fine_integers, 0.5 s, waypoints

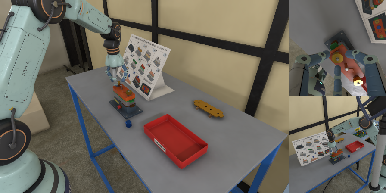R 430 331 134, 0 0 -100, 54 -84 0, 42, tips 0 -29 146, 25 15 146, -25 14 146. Base. Camera 185 -496 568, 37 76 -53, 89 -46 -4
43032,33127,13371,30167,8750,-2,4172,0,-2880,14630,2528,1468,14642,-2464,1440,14639,0,0,0

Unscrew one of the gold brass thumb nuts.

43048,33133,12821,30174,-8802,49,3748,0,-2335,14629,2021,1167,14644,-1973,1142,14638,-20,-14,0
